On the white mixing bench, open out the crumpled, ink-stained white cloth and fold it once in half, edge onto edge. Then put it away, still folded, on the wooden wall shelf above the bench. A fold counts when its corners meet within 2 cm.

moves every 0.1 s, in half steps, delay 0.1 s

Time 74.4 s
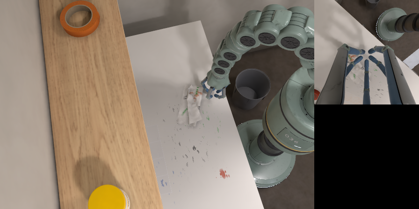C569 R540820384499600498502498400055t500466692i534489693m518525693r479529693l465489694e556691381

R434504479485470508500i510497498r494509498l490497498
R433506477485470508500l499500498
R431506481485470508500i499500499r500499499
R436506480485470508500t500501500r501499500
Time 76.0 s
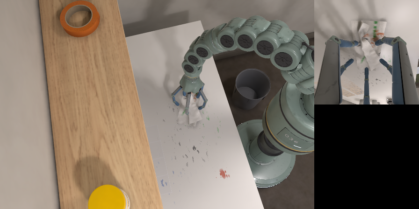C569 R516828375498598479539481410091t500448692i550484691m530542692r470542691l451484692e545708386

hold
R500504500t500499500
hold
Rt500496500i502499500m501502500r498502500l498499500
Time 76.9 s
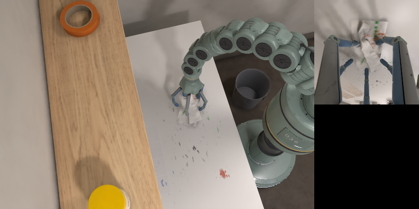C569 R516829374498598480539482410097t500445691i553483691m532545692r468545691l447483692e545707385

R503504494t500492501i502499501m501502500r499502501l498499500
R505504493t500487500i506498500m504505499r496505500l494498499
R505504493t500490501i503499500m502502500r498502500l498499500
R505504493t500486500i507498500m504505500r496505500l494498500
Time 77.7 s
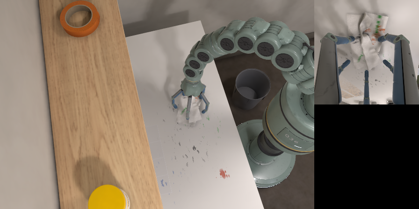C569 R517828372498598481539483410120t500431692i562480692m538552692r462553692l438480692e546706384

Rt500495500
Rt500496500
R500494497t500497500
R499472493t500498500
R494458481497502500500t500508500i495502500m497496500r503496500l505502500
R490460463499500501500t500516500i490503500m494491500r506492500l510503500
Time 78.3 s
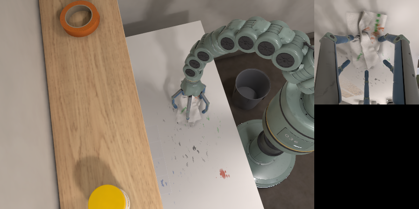C569 R516825371498598480539482410121t500429691i562480692m538552692r462553692l438480692e547702383

R487478441499500501500t500515500i489504500m493491500r507491500l511504500
R484494423t500509500i489504500m493490500r507491500l511504500
R483500413500500503500t500504500i495502500m497496500r503496500l505502500
R481502409t500503500i495502500m497496500r503496500l505502500
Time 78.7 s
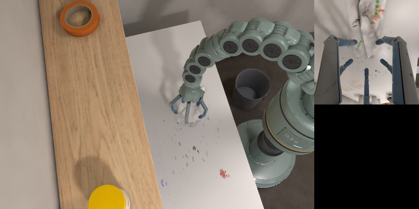C569 R514821358497598480539483410092t500445691i549484692m530541692r470542692l451484692e544699372

R485502427500500503500t500504500r502497500l503501500
R493502463t500505500m498498500
Rt500505500e496498493
Rt500515498i478507496m486481496r513482496l522507496
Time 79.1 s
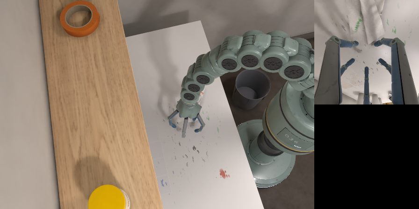C569 R511821346495598481539484409084t500451692i545485692m528539692r472539692l455485692e542699364

Rt500501500i499500500m500499500r500499500l501500500
hold
hold
hold
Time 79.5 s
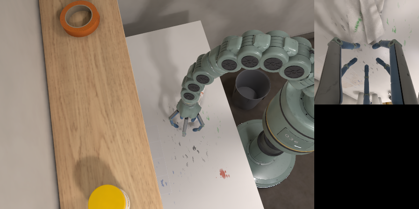C569 R511821346495598480539483410078t500454691i542486692m526536692r474536692l458486691e542699364

hold
hold
R489518502499508496500t500502499i496501499m498497499r502497499l503501499
R477534502498516491500t500508499i488504498m493490498r507490498l511504498
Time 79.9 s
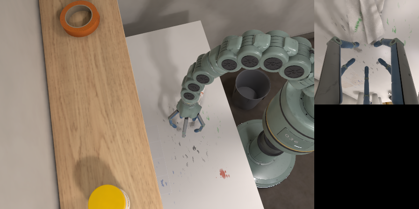C569 R510822347496598480537483409080t500453691i544486691m527537691r473537692l456486691e541700364

R482542501t500502500i496501500m498497500r502497500l504501500
R490536501t500499501i503499501m502503501r498502501l497499501
R500522500i507498501
Rr498503500
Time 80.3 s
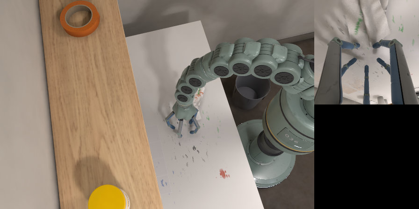C569 R508829347498598479532481407074t500456691i540487691m525535691r475535692l459487691e537707363

hold
Rt500497501i502499500
hold
Rt500496501
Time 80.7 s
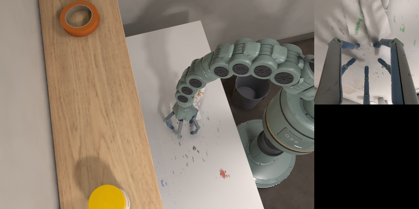C569 R507829347497598480532481407076t500457691i543486691m527537692r474536692l457486692e537707363

Rt500493500i504499500m502502500r498503500l497499500
R502502496t500492500i505499500
R503502494t500491500i506498500m502503500r498503500l496499500
R505502493t500491501i506498501m502503500r498503500l496499500
R505502493t500490501i507498501m503504500r497504500l495499500
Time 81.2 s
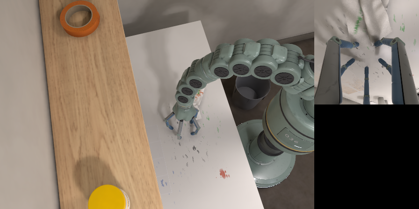C569 R508829346497598480532482407084t500451691i547485691m528539692r472539691l454485692e537707363

R505502493t500490501i507498500m503504500r497504500l496499500
R505504493t500490500i507498500m503504500r497504500l496499500
R505504493t500490500i507498500m503504500r498503500l496499500
R505504493t500488500i508497500m503504500r497504500l495498500
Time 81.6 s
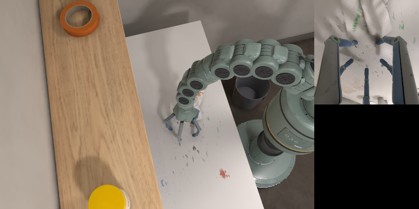C569 R508829345497598480532482407096t500445691i554483692m531543692r468544691l449484692e537707361

R506502495499500501500t500489500i507498500m503504500r497504500l495498500
R506502495t500488500i508497499m503504500r497505500l494498500
R503504494i507498499
Rm502502500
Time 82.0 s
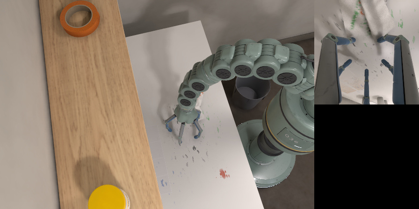C569 R509828343496598480532483407112t500434691i562480691m535549692r464549692l442481692e538706360

R499504499t500496500i499500500
Rt500498501i495502501
Rt500500501i497501501m499499500r501499500l501500500
Rt500509501i491503501m494492500r506492500l509503500
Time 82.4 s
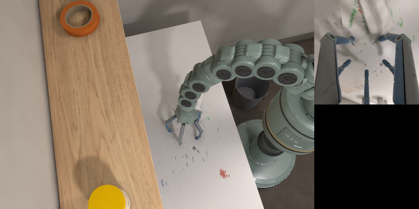C569 R509828343496598481532483407114t500433691i562480691m536550692r464550692l441481692e538706360

Rt500516500i484505500m489485499r511485499l517506499
R500500500t500523499i475508498m484478497r516478497l526508497
R503480506t500534494i458514491m475466490r525466490l541513490
R505458517499502499500t500547485i444518478m466453477r534454477l555518477
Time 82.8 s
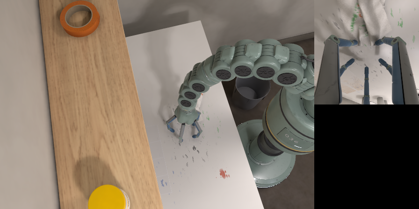C569 R509829343496598480532483407079t500449691i546485691m526535691r475535690l458486690e538706360

R515458543504506499500t500543485i451516478m470459478r529459478l548516478
R527476568510510496500t500487507i516495510m511515511r489515511l482494511
R537492585512514495500t500479512i517494512m510514513r490513512l482494513
R538494595514514495500t500487509i510497509m506509509r495507509l489496510
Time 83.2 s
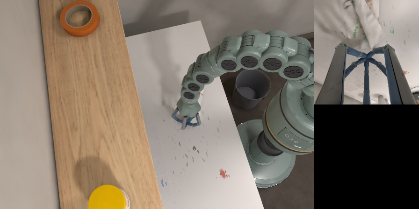C569 R513822353496599484527486405019t500479687i513496686m507510686r492511686l489496686e543698368

R537494599514514495500t500508501i493502502m496495502r504494502l506502502
R539496599514514495500t500512500i490503500m497496500
R541496598516514494500t500512500i495502500m497496500r503496500
R536496584513510494500t500508498i489504496m493490496r507491496l511504496
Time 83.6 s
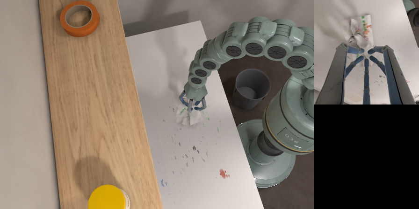C569 R520821372497600493518493402020t500480691i514495691m509512691r492511691l486496691e547696375

R519498545507506496500t500522490i468510484m479471484r520473484l532510484e503496506
Rt500501500i499500500m500500501r500499500l500500501e496498490
Rt500510497i487504494m491488493r509487493l514504494
Rt500496503i507498503m503504502r497504502l493498503
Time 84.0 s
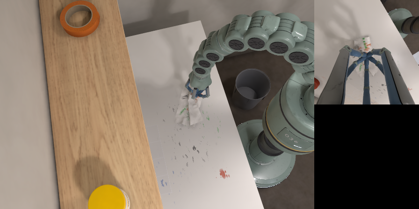C569 R525820383499600498512498401005t500489690i506498689m505507690r495507690l493498690e548694378

R500500500500500500500t500498502
R505516506497500508500m502503502
R512542516492502521500i503499501
R512552519492502524500
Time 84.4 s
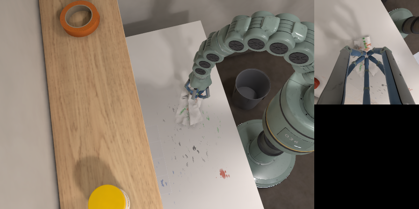C569 R526822384496600497512498401011t500488692i512496691m507510692r493509691l488496692e551697383

R508548509
R500532503
hold
Ri501500501
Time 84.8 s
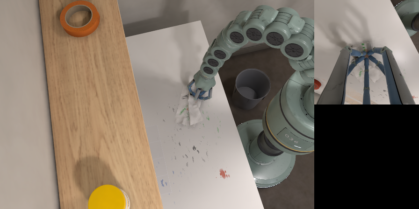C569 R526831386488599494512496401011t500488692i511496691m507509692r493509691l488496692e553703389

Rt500499500
Rm501501500
Rt500496500i504499501m503504500r498503500l498499500
R493502498500500497500t500492500i508497501m505507500r496505500l495498500
R487502495503500494500t500495500i507498501m503505500r498503500l498499500
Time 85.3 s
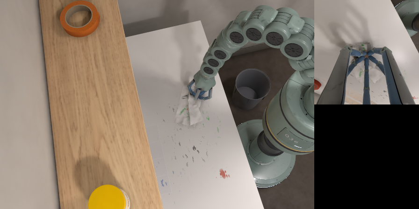C569 R527831386487599494512496401012t500487691i511497691m507510691r493510691l488496692e553703389

R485500492505500493500t500490500i512496502m506508500r496505500l494498500
R485502492505500493500t500493500i510497502r498503500l496499500
R486502494503500494500t500492500i514495501m505507500r495507500l491497500
R488502492502500496500t500498500m501502500r497504500l495498500
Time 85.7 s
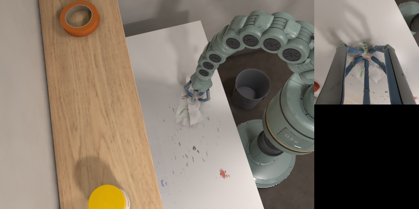C569 R524831385492600497512498401031t500477691i520494691m513519691r488516691l482494692e548703384

R488502492500500497500t500495500i515495500m503504500r495507500l492497499
R488502492500500497500t500497500i511496501m502502500r497504500l495499500
R488502492t500492500i514495500m505507500r495507500l491497500
R489502494501500499500t500496500i508497501m502503500r497504500l496499500
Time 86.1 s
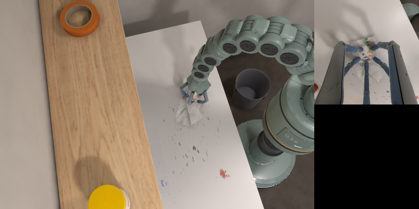C569 R521831383495600497512498401045t500471691i534489691m517523691r483523691l473491691e545704380

R489502494501500499500t500492500i510497500m505506500r495507500l492498500
R489502494t500496500i506498501m502503500r497504500l496499500
R489502494t500492500i509497501m505507500r495507500l492497500
R489502494500500500500t500496500i504499501m503504500r498503500l496499500
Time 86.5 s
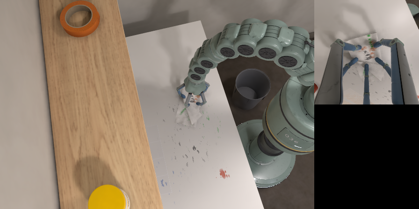C569 R519831382496600498512499401061t500463691i544486691m521530691r478530691l465489691e543704378

R486502494t500492500i508497501m505507500r495506500l492497500
R485502495500500500500t500496500i504499501m502503500r498503500l496499500
R485502495t500492500i506498500m505507500r495507500l492497500
R486502494t500497500i501500500m503503500r497504500l496499500
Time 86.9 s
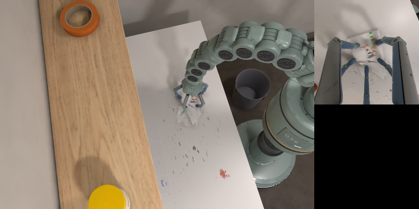C569 R517831381497600499512499401076t500455691i551483691m526536691r474536691l458486691e542705376

R489502494500502500500t500492500i505498500m505507500r495507500l492497500
R490502492t500497500i501500500m502503500r498503500l496499500
R489502494500500500500t500492500i505498500m505507500r495506500l492497500
R489502494t500497500i501500501m502503500r498503500l497499500
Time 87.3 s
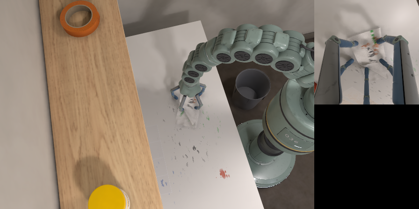C569 R514831380498600499511499401091t500448691i556482691m530542691r470542691l451484691e540706375

R487502495t500492500i506498501m505507500r495507500l492498500
R486502494t500497500i501500501m502503500r498503500l497499500
R485502495t500492500i505498500m505506500r495506500l492498500
R487502495t500497500i501500500m502503500r498503500l497499500
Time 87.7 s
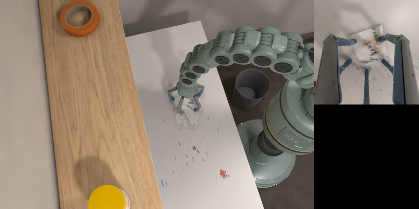C569 R511831379498600499512499401106t500441691i563480692m535548691r465548692l444482691e538707373

R489502494t500492500i505498500m505506500r495507500l492498500
R489502494t500497500i501500500m502502500r498503500l497499500
R489502494500500500500t500493500i505498500m504506500r496506500l493498500
R489502494t500498500i499500500m501502500r499501500l498499500
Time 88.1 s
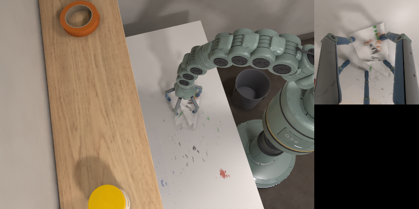C569 R509831378498600499511499401120t500434691i569478691m539553691r461554692l437480692e537708372

R486500494t500492500i504499500m504506500r496505500l493498500
R486500494t500487500i509497500m508511500r494508500l490497500
Rt500479499i516495500m512516500r491512500l486495500
R497500500t500478498i521493499m512517499r490514500l484495500
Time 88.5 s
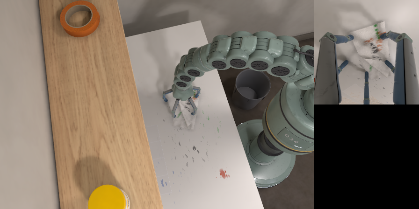C569 R507831376499600499511499401142t500421691i576475691m545563692r455562692l427476692e536708370

Rt500485500i523493498m511515499r490514500l484495500
Rt500493502i522493497m508510500r491513500l485495500
Rt500495501i507498499
Rt500498500i495502502m500501501
